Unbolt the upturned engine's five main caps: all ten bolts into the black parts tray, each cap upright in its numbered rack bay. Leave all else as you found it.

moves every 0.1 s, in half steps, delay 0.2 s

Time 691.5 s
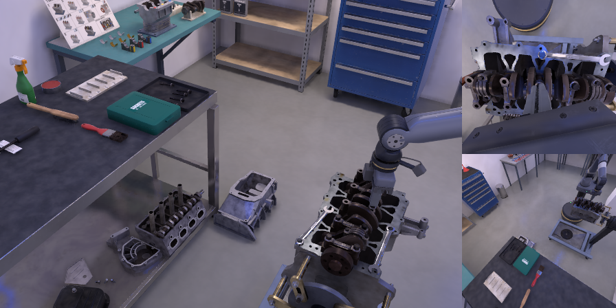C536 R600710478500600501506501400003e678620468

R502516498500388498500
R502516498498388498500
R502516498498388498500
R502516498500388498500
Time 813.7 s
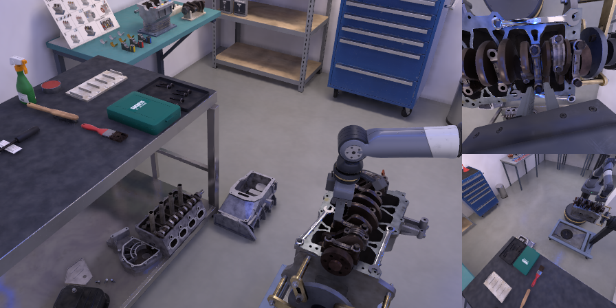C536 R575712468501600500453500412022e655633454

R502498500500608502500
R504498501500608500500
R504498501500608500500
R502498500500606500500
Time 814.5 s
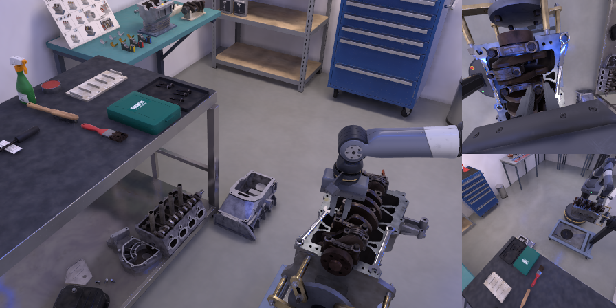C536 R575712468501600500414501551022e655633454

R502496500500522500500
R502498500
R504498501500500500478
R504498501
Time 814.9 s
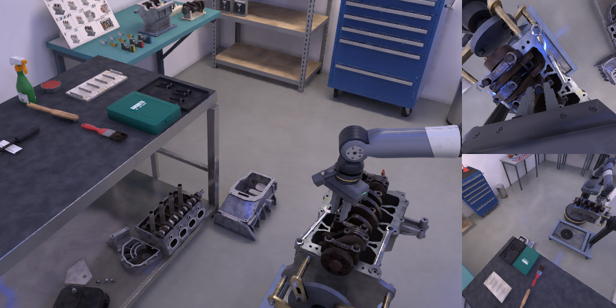C536 R575712468500600500439500580022e655632454

hold
hold
hold
hold
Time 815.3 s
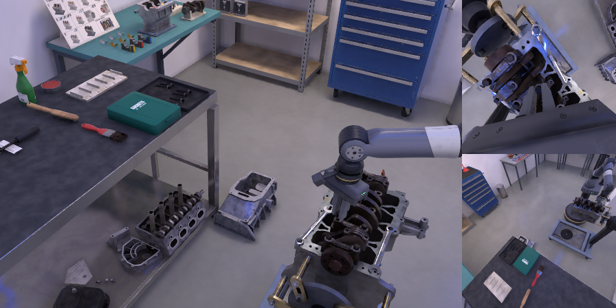C536 R575712468500600500439500579013e656632454

R502498502500456500500
R502498502500410500500
R502498502500394500500
R502498502500392500500
R502498502500390500500
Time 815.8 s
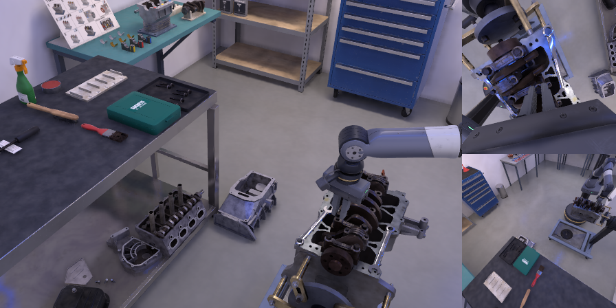C536 R575712468500600500408500539013e656632454

R502498502500392500500
R502498502500390500500
R502498502500390500500
R502498502500392500500
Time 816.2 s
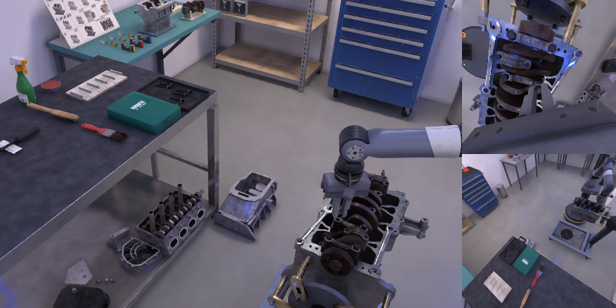C536 R575712468500600500408500460013e656632454

R502498502500392500500
R502498502500392500500
R502498502500390498500
R502498502500392498500
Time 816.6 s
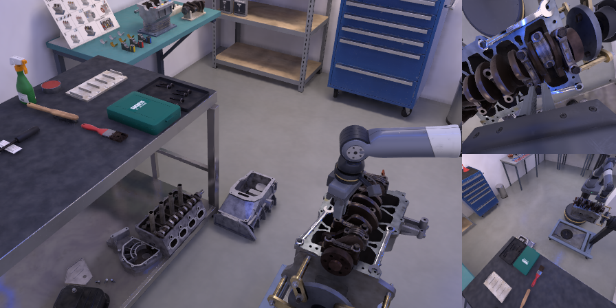C536 R575712468500600500456500410013e656632454

R502498502500392500500
R502498502500390500500
R500498502500392500500
R500498502500394500500
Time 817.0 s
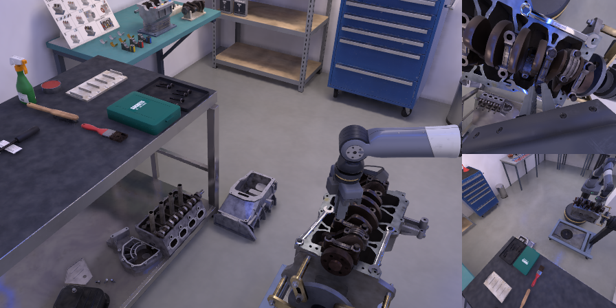C536 R575712468500600500534500406013e656632454

R500498500500394500500
R502498500500392500500
R502498500500390500500
R502498500498392500500
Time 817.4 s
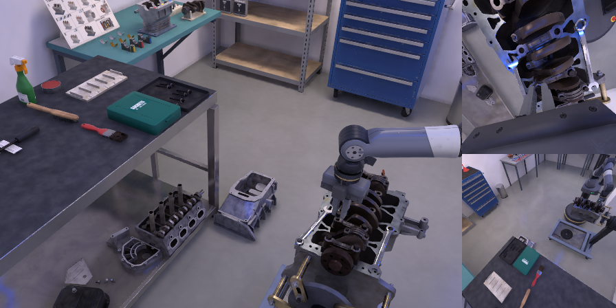C536 R575712468501600500591500459013e656632454

R502498500498392500500
R502498500500392500500
R502498500500394500500
R502498500500392500500
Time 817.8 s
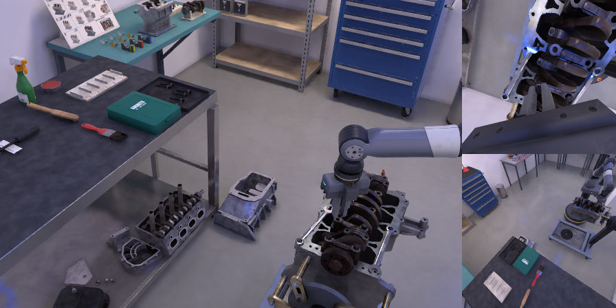C536 R575712468500600500593499538013e656632454

R502498500500398500500
R502498500500436500500
hold
hold
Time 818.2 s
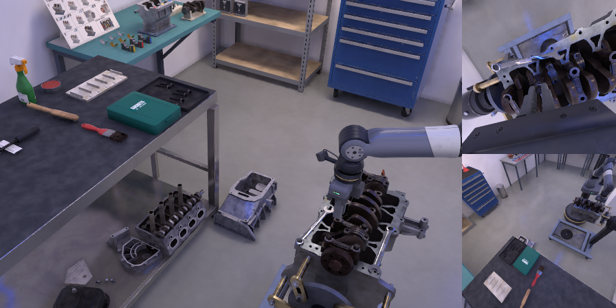C536 R575712468500600501540499592013e656632454

hold
R502500502500500500514
R502500500500500500509
hold
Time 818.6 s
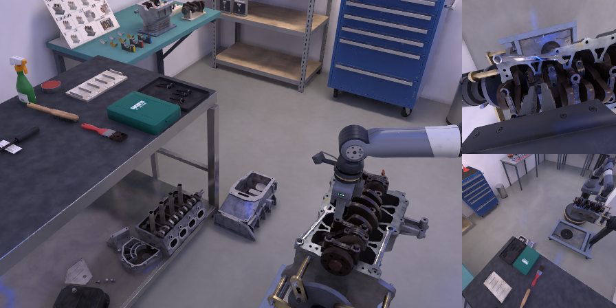C536 R575712468500600501538499592019e656632454

R504498501
R504496501500524500500
R502496500500566500500
R502498500500598502500
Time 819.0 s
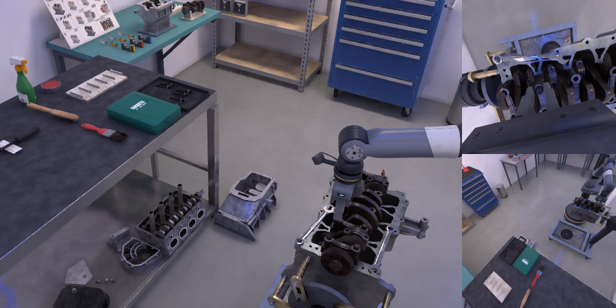C536 R575712468501600501544499590022e656632454

R502500500500608502500
R504498501500606500500
R504498501500606500500
R502496500500606500500
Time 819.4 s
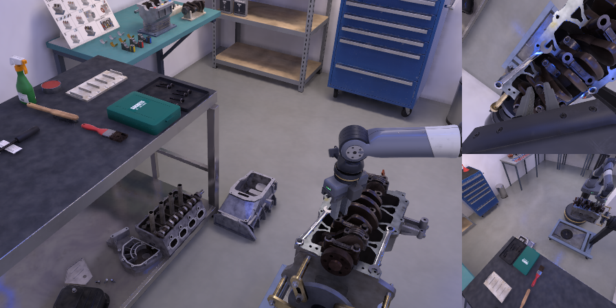C536 R575712468500600500594500534022e656632454

R502496500500608500500
R502498500500610500500
R502500502500608500500
R502498502500606500500
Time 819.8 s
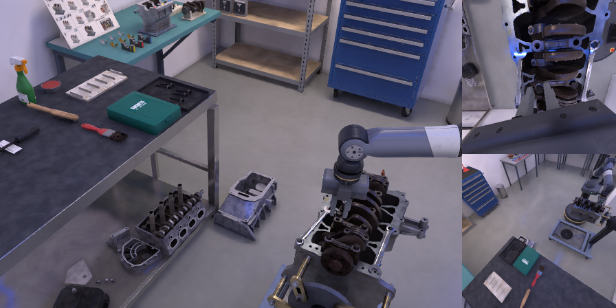C536 R575712468500600500590500456022e656632454

R504498501500608500500
R504498501500608500500
R502498500500608500500
R502498500500608500500
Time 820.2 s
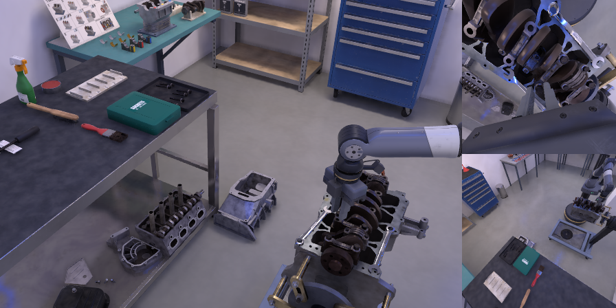C536 R575712468501600500530500405022e655632454

R504498501502606500500
R504498501502606500500
R502496500500608502500
R502498500500608502500
